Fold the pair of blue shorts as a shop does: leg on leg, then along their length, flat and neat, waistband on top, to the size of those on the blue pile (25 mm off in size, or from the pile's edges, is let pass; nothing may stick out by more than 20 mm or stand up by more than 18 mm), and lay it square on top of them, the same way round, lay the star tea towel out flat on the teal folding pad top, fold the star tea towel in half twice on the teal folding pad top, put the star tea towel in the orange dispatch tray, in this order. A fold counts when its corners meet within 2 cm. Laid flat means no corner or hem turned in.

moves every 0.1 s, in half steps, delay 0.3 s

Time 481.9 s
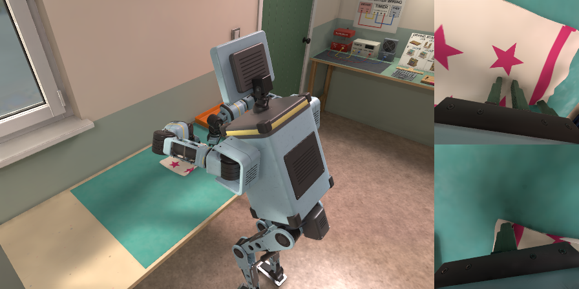C535 R492768606498600500474500403000e558698643 L462768595516598513567480572021e437685518

R513514507
R513514507
R513514507
hold
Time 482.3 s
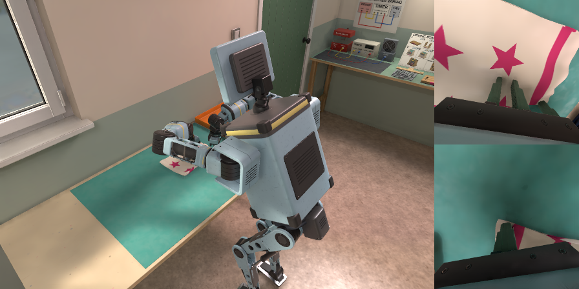C535 R493768606498600500474499403000e560698643 L462768595516598513567480572021e437685518

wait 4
R509516506 L500514500
R509518506 L501516501
R509520506
L503518500
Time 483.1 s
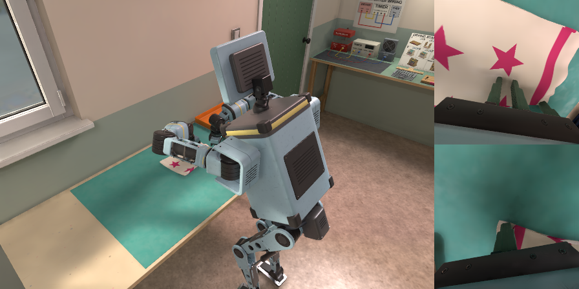C535 R494769607498600500474499403000e561698644 L462768595516598513567479572021e437685518

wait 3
R510522507
R511520508
R514520508
R516520510
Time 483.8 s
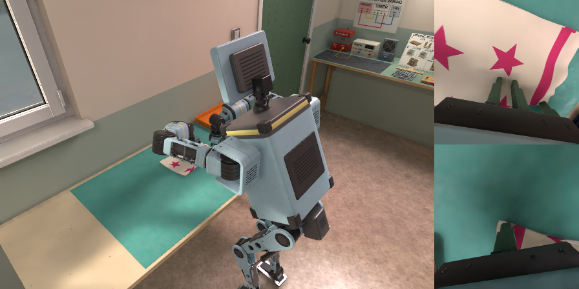C535 R494769607497600500474499403000e561698644 L462768595516598513567480572021e437685518

R516520510
R516520510
R517520511 L500520500
R517522511
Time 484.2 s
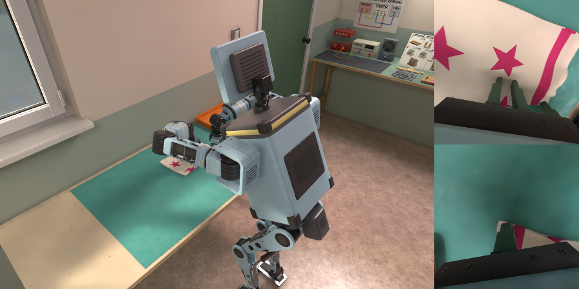C535 R495769607497600500474499403000e562698644 L462768595516598513567479572020e437685518

R514520511
R513520510 L500518500
hold
R511522508
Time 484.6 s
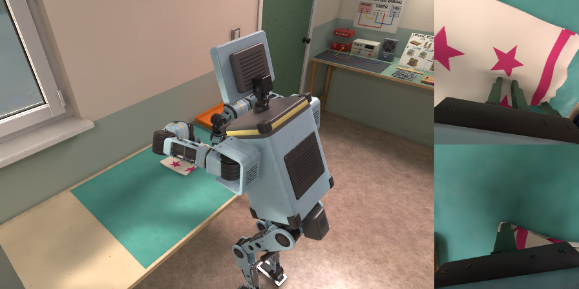C535 R496769608497600500474499403000e564698645 L462768595516598513567479572020e437686518

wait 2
R511514508
R510504510500502494507 L500518500499500499506
R507488507501504496500 L499514501
R503472503501508499518 L496510499499500501508
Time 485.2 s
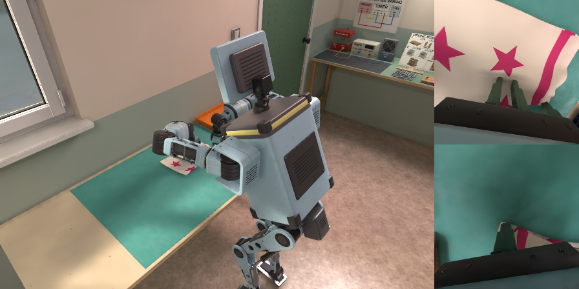C535 R497769608497600500474499403000e564698645 L462768595516598513567479572020e437686518

R496466499503518506500 L493496501
R496472499507526510515 L490482504499500504511
R496476501509530511500 L489466511
R496478501507530513512 L487460516501500504507
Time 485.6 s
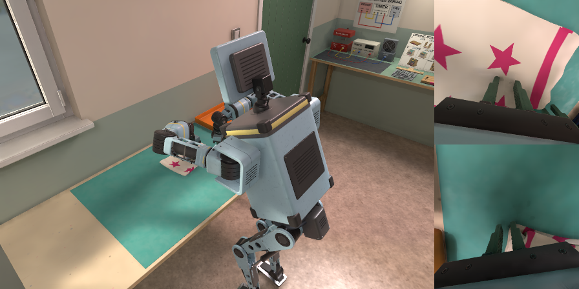C535 R498765609498600501470500405018e565696646 L462767596515598513567480572032e437685519

R493484501507528513500 L478466520504500501500
R489486500510526513512 L471470524508500500508
R487486499510526513500 L465474527508498500500e500492500
R489484497509524511504 L468476530508498500503
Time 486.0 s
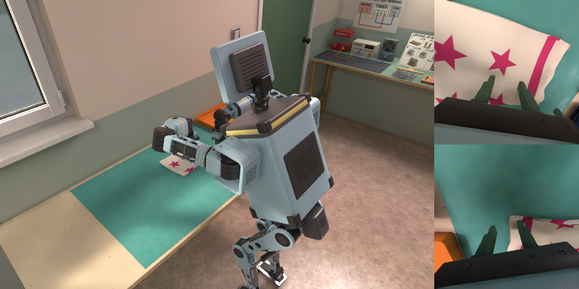C535 R497760609490599508450501414043e566694647 L459760598513598513567482572049e438682519

R493488499507520507500 L478482523507500499500
R494492500504514504500 L486488514504500499500
hold
R500500500501502501500
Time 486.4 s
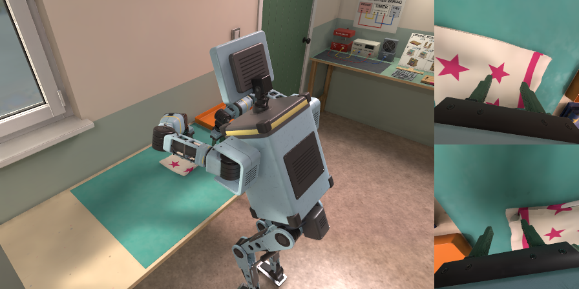C535 R494756609483597517435502424059e565693646 L452755604513597519567477571060e438681519

R500502500 L500502500
R500502500
hold
hold
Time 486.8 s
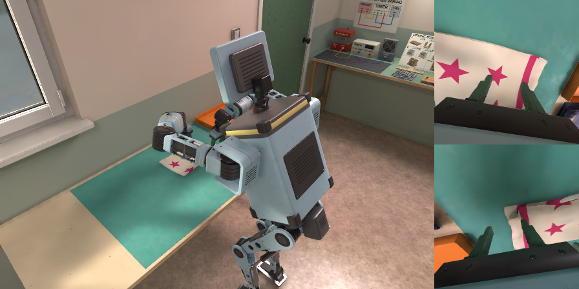C535 R494755609483597519431502428059e564693646 L451753605513597520567476571060e438681519

hold
L500502500
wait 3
R499498499500504500500 L499500496500494500500
R496496499497510500500 L496496490499488499503
R491492497494520500500 L491492483496480499500
R489490497494526500503 L491492477496472499500e493478485
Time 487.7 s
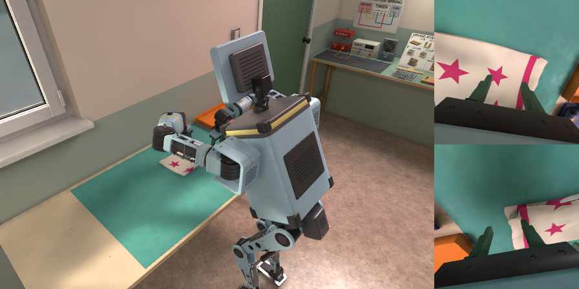C535 R494756609483597519431502428059e564693646 L451754605513597521567476571060e438681519

R489488497494528500500 L491490475494468500495
R490488496494530500497 L491488475493466499500
R491490494494530500500 L494492475493466499500
R487488496496530501500 L493490476496468499500
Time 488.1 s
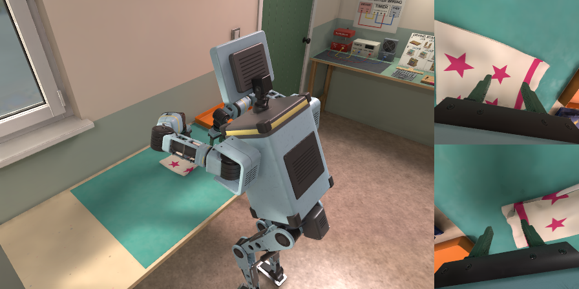C535 R492754609485597518422500437060e562693645 L450752602511597520556477580063e436679517

R486488497494530500500 L493490476494468497500
R489488497494530500500 L491490475493468499500e496480487
R491488497494528500500 L490490473493468499503
R490488496494528500503 L490492473493468499497
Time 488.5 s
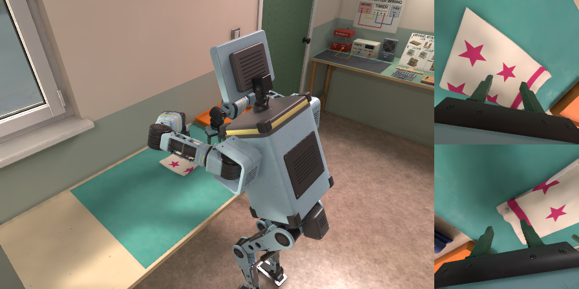C535 R490751608489598518410498456057e559693643 L448750597507598518534480592058e435674513

R487486496494530500500 L488490475496468499500
R487488493494530500500 L490492476494468500500e497482486
R487490496496530501500e484494493 L493494476493468499500
R486494497497530500495 L496496479493468499500
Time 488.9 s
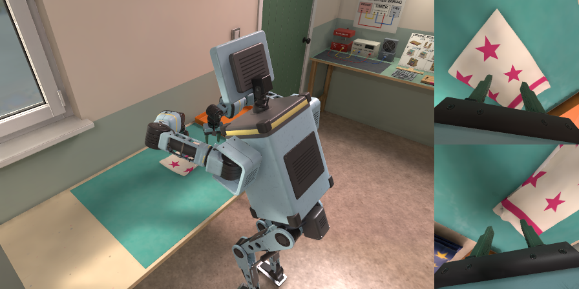C535 R488749607493599515403496477057e556693642 L446748591504599515510485598056e434671510

R483498497494530500500 L496498479496470499500
R482504493493532499500 L497504477496472499500
R482504493494532500500 L497504480494472497500
R483504494494532500500 L497504480493470499500e501488496
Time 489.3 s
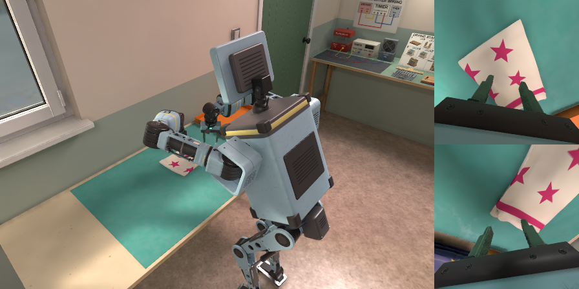C535 R485746606496599513400496499057e552692640 L444746586501599512486489598055e433668507

R483506494493532501500 L496504479494470500500
R480504495494532503500 L497502480496472499500
R480508495494532500500 L498506479494472497500
R476504496494532500500 L498502479494470500500
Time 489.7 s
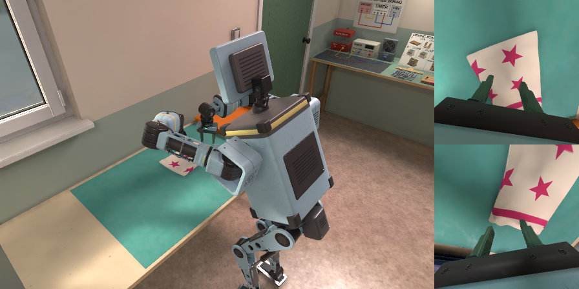C535 R481747605499600509403497523055e549694638 L444747581501600508465493593055e433666505

R477504495494532500500 L500502477494470500500
R480504495494532500500 L500502477496472499500e499492493
R482504493494532500500 L500504477494472497500
R480506495496530501500 L497508480496472499500
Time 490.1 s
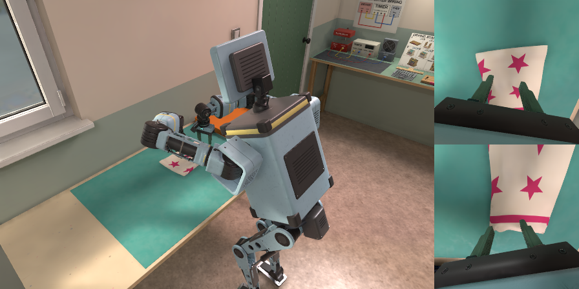C535 R476748604500600505411498546055e546695635 L443748577500600504445496584055e432665503

R486528494496520501500 L497530489497482500500
R493550496 L500550497e500520514
R499550499 L501550501
R503532503 L501532501
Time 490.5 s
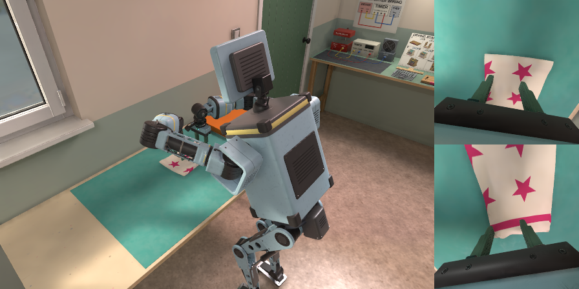C535 R472749602501600501425500566055e543697633 L443749572500600501429499570055e432664501

R501512501 L500512500
L500506500
hold
hold
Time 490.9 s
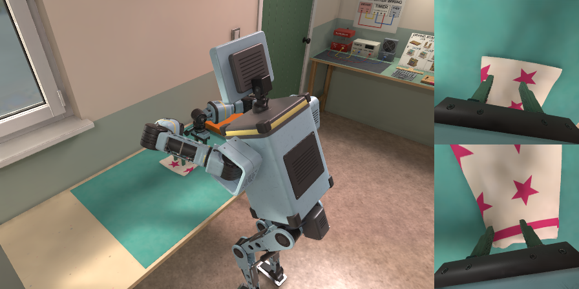C535 R471758602500600500427501568055e543702632 L443758572500600500427500568055e432668504

hold
hold
hold
L500498500
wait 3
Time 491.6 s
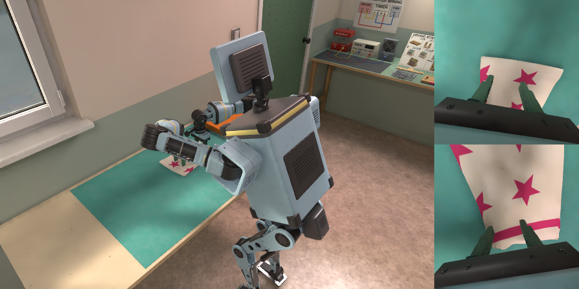C535 R472759602500600500427501568055e543702632 L443758572500600501427500568055e432669504

R500504500 L500506500
R501508501 L500510497
R501516501 L500518497
R500520500501500501500 L499522499
R500522500 L497524500
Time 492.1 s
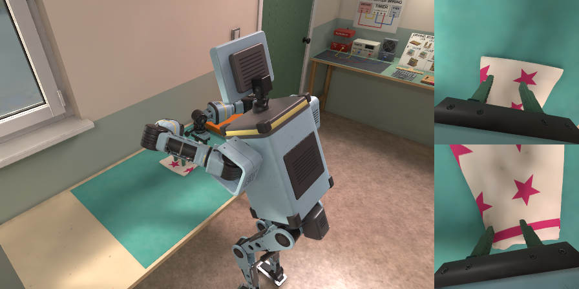C535 R472759602500600499427501568055e543702632 L443759572500600501427500568055e432669504

R500520500 L497522500497500500500
R500522500 L500524497
R500522500 L500522497500500500500
R500518500 L500516497
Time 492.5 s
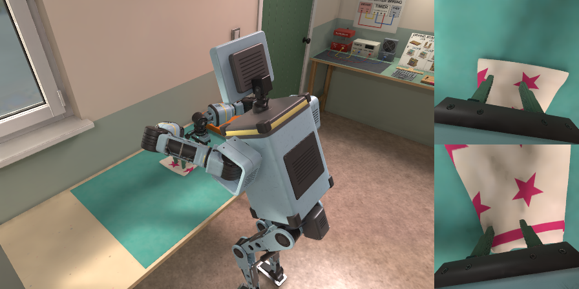C535 R472763602500600500427500568055e543704632 L443763572500600500427500568055e432671504

R500512500 L501510499
hold
R500502500
hold
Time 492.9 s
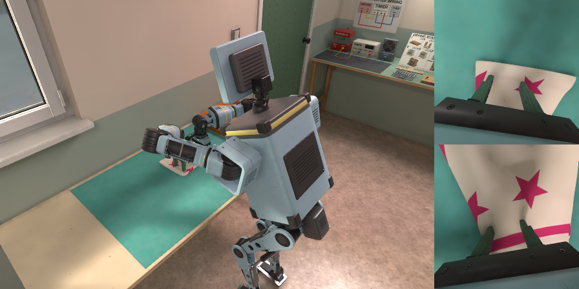C535 R472767602500600500427500568055e543706631 L443767571500600500427500568055e431674505

hold
R500502500 L499502501
R500506500 L499506501
R500510500 L500510500
R500510500 L500510500
R500512500501500499500 L500510500
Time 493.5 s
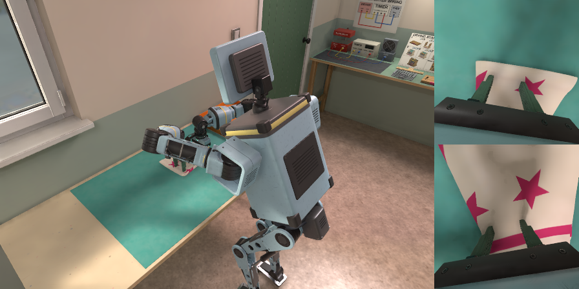C535 R472768602500600500427500568055e543707631 L443768571500600500427500568055e432674505

hold
hold
R500510500
hold
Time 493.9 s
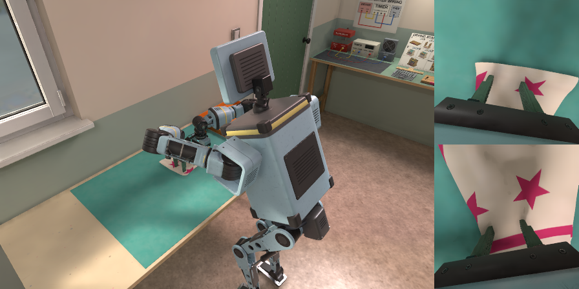C535 R472769602500600501427500568055e543707630 L443768571500600500427500568055e432675506

hold
hold
R500508500
hold
R500510500
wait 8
R500508500500500500496 L500508500500500500496
hold
hold
R500510500
R500510500500500500496 L499508499500502500496
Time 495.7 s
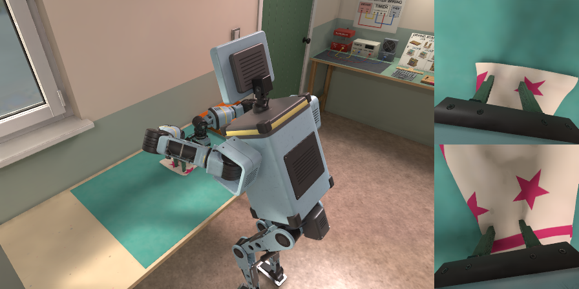C535 R472769602500600501427500568051e543707630 L443768571500600500427500568052e432675506

hold
R499508501500500500497 L501510499499500499497
hold
R499510501500500500496 L499510499500500500497
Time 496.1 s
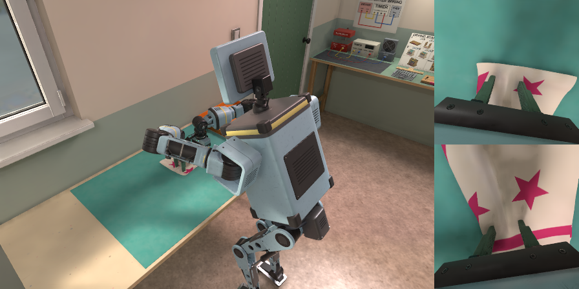C535 R472769602500600501427500568048e543707630 L443768571500600500427500569049e432675506

hold
L500508497
hold
R501508501500500500496 L499510499499500499496
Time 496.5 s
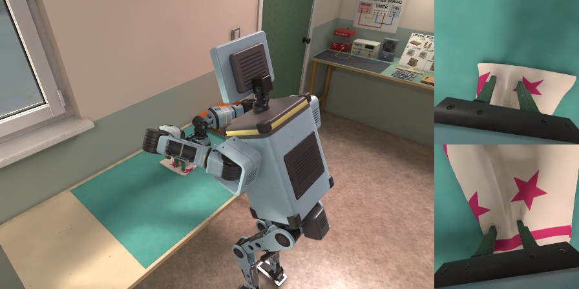C535 R472769602500600500427500568044e543707630 L443768571500600500427500569044e432675506

hold
R500510500501500499497 L501510499499500499497
hold
R500510503500502500496 L500508497500500500496
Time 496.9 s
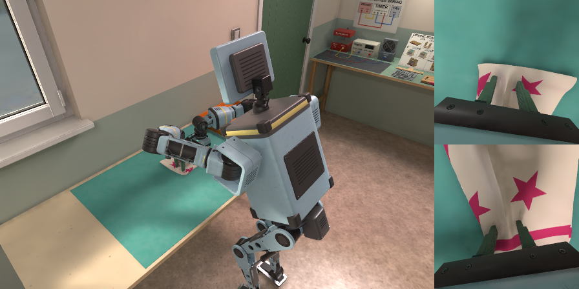C535 R472769602499600500427499568040e543707631 L443768571500600500427500569041e432675506

hold
R501508501500500500500 L499510499
hold
R499510501501500499496 L500510497499500499496
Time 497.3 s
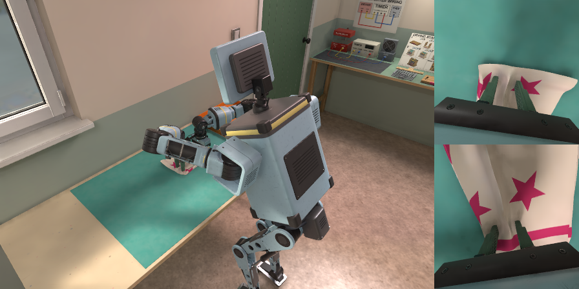C535 R472769602500600500427499568036e543707630 L443768571500600500427500569036e432675506

hold
L500510497499500499497
hold
R500510503500500500496 L499510499500500500496
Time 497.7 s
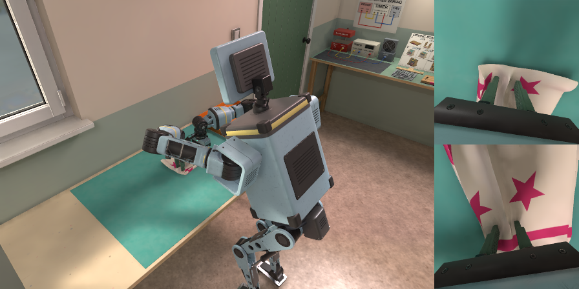C535 R472769602500600501427499568033e543707630 L443768571500600500427500569033e432675506

hold
R501508501500500500497
hold
R500510503500500500496 L500508497499500499496
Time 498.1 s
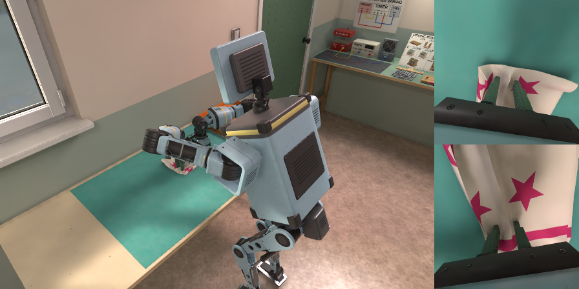C535 R472769602500600501427499568030e543707630 L443768571500600500427500569029e432675506

hold
L500510497499500499497
hold
R501510501501500499496 L500510497499498499496
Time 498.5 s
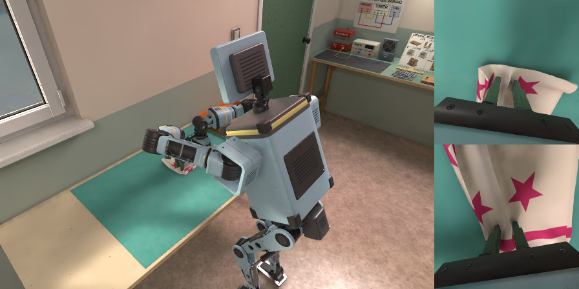C535 R472769602499600500427499568025e543707631 L443768571500600500427500569026e431675506

hold
R500510503500500500497 L500510497499500499497
hold
R500508503500502500496 L500510497500500500496
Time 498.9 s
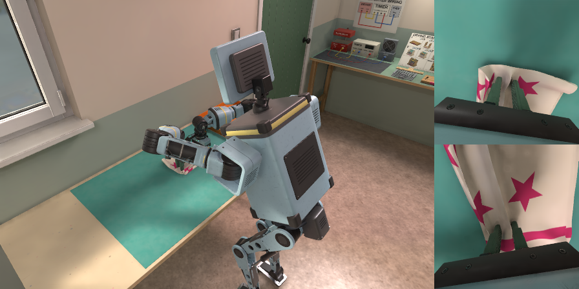C535 R472769602500600501427499568022e543707630 L443768571500600500427500568022e431675506

hold
R500510503501500499496
hold
hold
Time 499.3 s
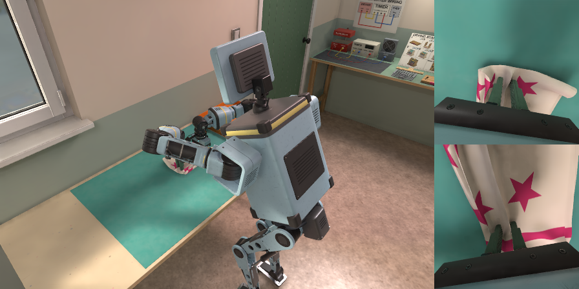C535 R472769602499600500427499568019e543707631 L443768571500600501427500569018e431675505

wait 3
R500510503500500500504 L500510497499500499505
R500508503
L499508499
hold
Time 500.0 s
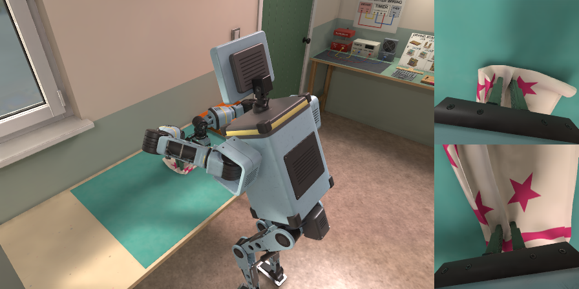C535 R472769602500600501427499568017e543707630 L443768571500600501427499568018e431675505

R501508501501500499506 L499510499497500500505
hold
R500508500499500499505 L499508499500500500506
hold
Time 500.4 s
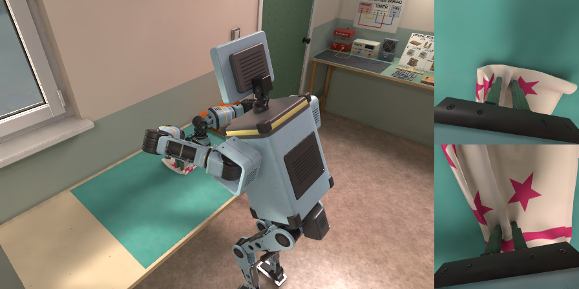C535 R472769602499600500427499568021e543707631 L443768571500600500427500569022e431675505

R500508500500500500506 L499508499499500499506
hold
R501508501501500499506 L501508499500500500506
L499508499500500500500
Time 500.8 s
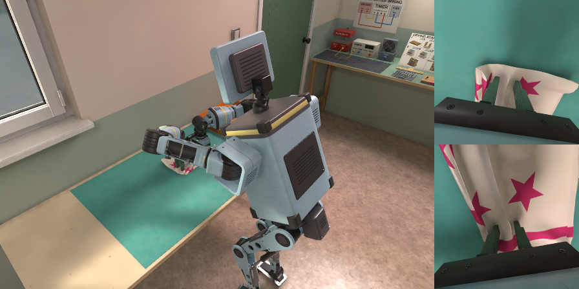C535 R472769602500600500427500568031e543707630 L443768572500600500427500569031e431675506

R500508500499500499506 L499506499499500499506
hold
R503508500500500500506 L500508500500500500506
hold
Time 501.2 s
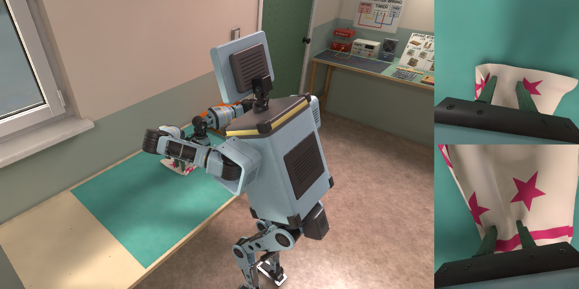C535 R471769602500600501427499568041e543707630 L443768572500600500427500569042e431675506

R500508500500500500505 L500508497500500500506
hold
L500508497
hold
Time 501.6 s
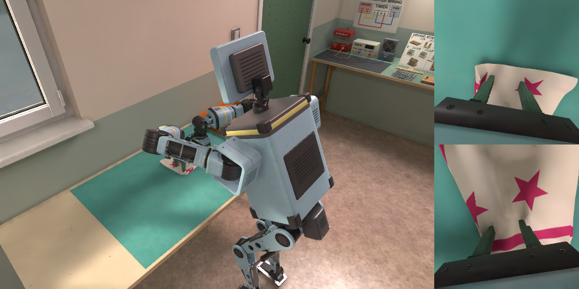C535 R471769602499600500427499568051e543707630 L443768572500600500427500569052e431675506

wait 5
R501502501 L500502497499498499503
R500496503500500497508 L501496499497498500508
R497490503 L499490501
R496486504500500500513 L497486503500500500512
R494490506 L493490504
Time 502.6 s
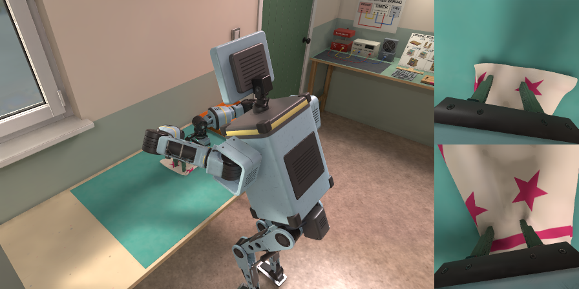C535 R471768602500600500427500568056e543707631 L443768572500600500427500568058e431675505

R494496506 L493498504
R496504504 L496506504
R499510504 L499510501
R501514501 L501514501
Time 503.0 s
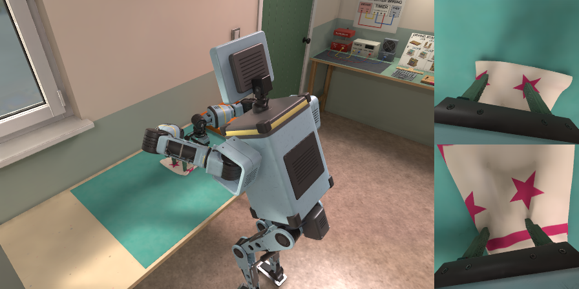C535 R471766603500600500427500568076e542706630 L442766572500600499427501568076e431674505

R500514500 L501514501
hold
R500504500500500500497
R500504500500500500496
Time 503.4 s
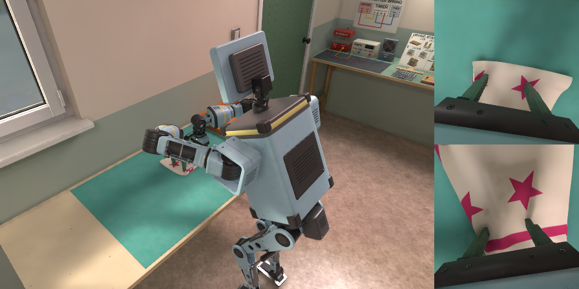C535 R470768604501600500427500568076e542706630 L441768573500600499427501568076e432676506

R500504500500500500514
R500504500500500500503
hold
hold
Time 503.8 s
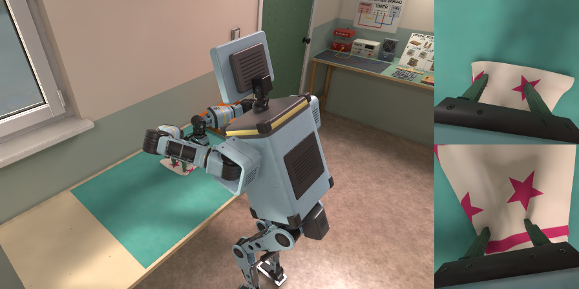C535 R470768604500600500427500568073e542707630 L441768573500600499427501568076e432676506

hold
L501506499
R500510500 L501510499
R501516501 L501516499
R501518501 L501518499
R501520501 L501520499
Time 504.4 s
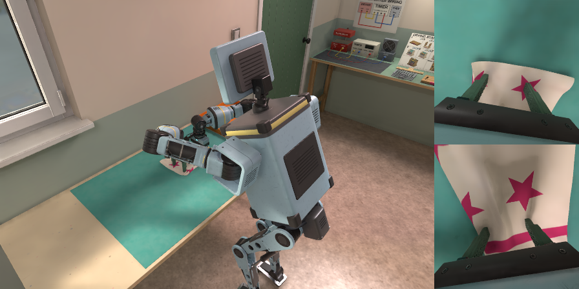C535 R470768604500600500427500568076e542707630 L442768573500600499427500568076e432676506

R501522501
L501522499
hold
R501524501
hold
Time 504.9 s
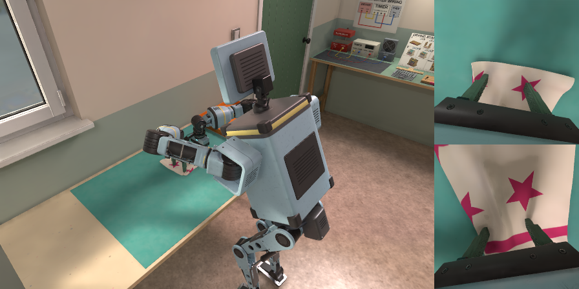C535 R470769604500600500427500568076e542707630 L442769573500600500427500568076e432677506

R501522501
hold
L501520499
hold
hold
L501522499
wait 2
R501524501501500499494 L500522500499500499495
R500524503 L499522501
R497522506500502500493 L497522500499500499492
R496524507 L496522501
R496524507501500499495 L496522501499502499495
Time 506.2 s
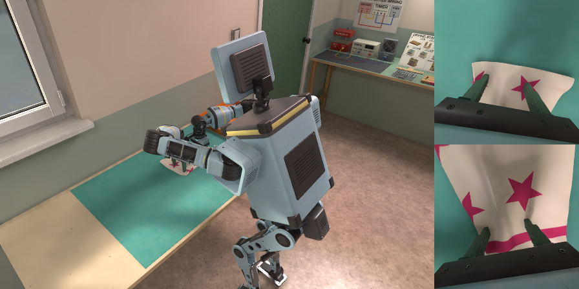C535 R470769604500600500427500568072e542707630 L441769573499600499426500568073e432677507

R494522509501500499500 L494522503
R496524507501500499494 L494522503500500497494
R494524509500500500500 L494524503
R496524507500500500495 L494524503499500499495
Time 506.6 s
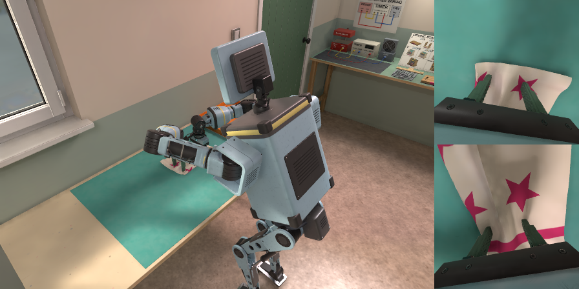C535 R469769604500600500427500568063e542707629 L441769573500600499427500568063e432677507

R494522509 L493522504
R496524507 L493524501
hold
hold
